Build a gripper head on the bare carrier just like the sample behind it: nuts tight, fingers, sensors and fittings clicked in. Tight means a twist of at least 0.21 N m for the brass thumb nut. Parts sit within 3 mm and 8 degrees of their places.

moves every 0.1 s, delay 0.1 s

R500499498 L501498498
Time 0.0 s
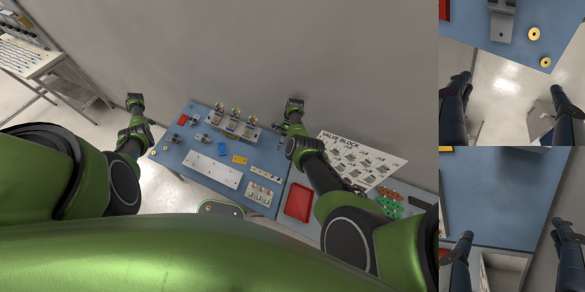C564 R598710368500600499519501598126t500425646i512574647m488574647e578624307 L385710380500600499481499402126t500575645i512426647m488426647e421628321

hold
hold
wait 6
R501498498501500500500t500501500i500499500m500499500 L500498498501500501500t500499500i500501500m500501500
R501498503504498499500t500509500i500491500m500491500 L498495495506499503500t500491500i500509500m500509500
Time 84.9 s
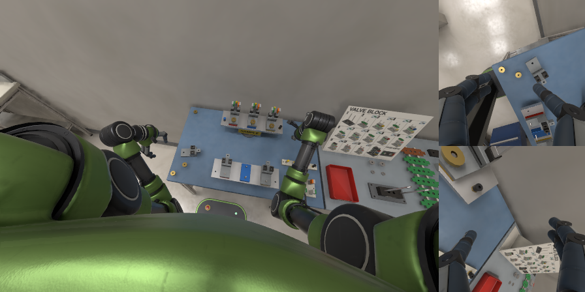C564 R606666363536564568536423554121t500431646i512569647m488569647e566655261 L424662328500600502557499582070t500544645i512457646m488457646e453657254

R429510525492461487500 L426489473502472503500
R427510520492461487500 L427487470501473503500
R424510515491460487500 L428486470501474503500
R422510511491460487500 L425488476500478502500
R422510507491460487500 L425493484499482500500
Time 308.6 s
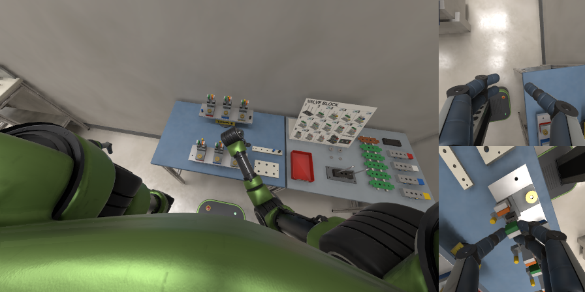C564 R524699348500600501447501415011t500484645i512517647m488509645e551656255 L370659314479596516538493592041t500530645i512471646m488471647e441657263

hold
R502499499498500501500
R504499500495499502500
R504500501494499503500
hold
R502501499
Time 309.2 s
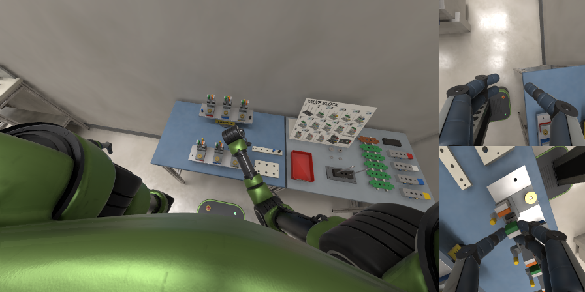C564 R524700348498600497447497415011t500484645i512517647m488509645e551656257 L370659314479596516538493592041t500530645i512471646m488471647e441657263

R501503498
R501504497
R501505498
R501506499
R500507499
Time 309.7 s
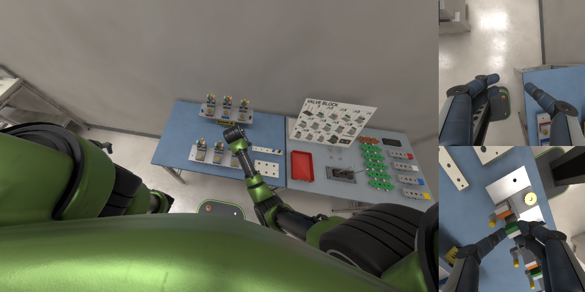C564 R525701348497600495448495415011t500484645i512517647m488509645e551656257 L370659314479596516538493592041t500530645i512471646m488471647e441657263

R500507500
R500507500
R501507500
R501508499t500505498i500489496
R501498499
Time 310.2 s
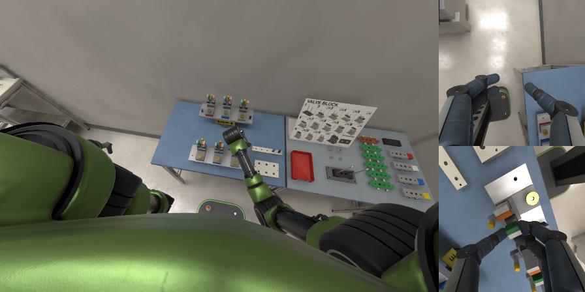C564 R525704348498600495448495415011t500485644i512517647m488509645e551656257 L370659314479596516538493592041t500530645i512471646m488471647e441657263

hold
hold
R501498499
hold
hold
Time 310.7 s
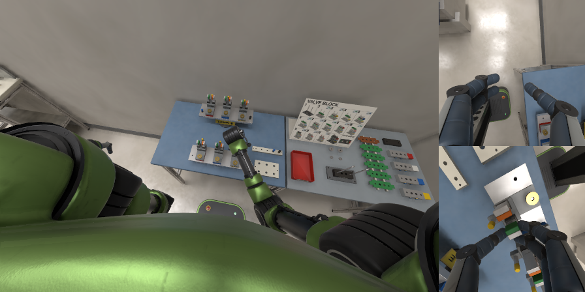C564 R525704348498600495448494415011t500485644i512517647m488509645e551656257 L370659314479596516538493592041t500530645i512471646m488471647e441657263

R501497499
R501496499
hold
hold
hold
R501498499t500504499i500491497
